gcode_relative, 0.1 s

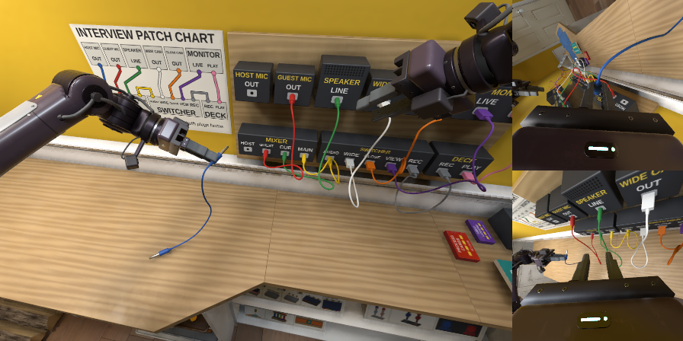R 488 -224 463, 57 42 -71, -2 -86 -52, 30. L 543 86 314, -11 -85 -51, 59 36 -73, 12. Base. Head -2 44. Camera 138 -4 660, 72 -3 -70, -4 -100 0

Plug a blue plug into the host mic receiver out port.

T2 G91 G1 X1.5 Y-5.7 Z11.2 A-0.9 B2.1 C2.1 S0.0
